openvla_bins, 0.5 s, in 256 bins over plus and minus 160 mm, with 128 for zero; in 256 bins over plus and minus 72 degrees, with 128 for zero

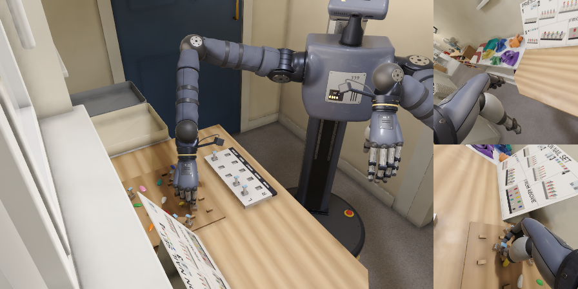R -75 178 1140, 2 80 59, -1 59 -80, 0, tips 15 36 124, 17 56 125, 6 44 69, -10 40 61, -21 40 56. L 401 48 929, 2 80 59, 18 -59 79, 96, tips 15 12 123, 21 -106 124, 4 -106 125, -13 -107 122, -28 -104 102. Base. Camera 873, -2 -80 -59

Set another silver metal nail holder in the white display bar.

128 119 124 128 128 128 0 128 128 128 128 128 128 128 128 125 128 129 125 128 127 126 128 128 128 128 128 128 255 128 128 128 128 128 128 128 128 128 128 128 128 128 128 128 128 128 128
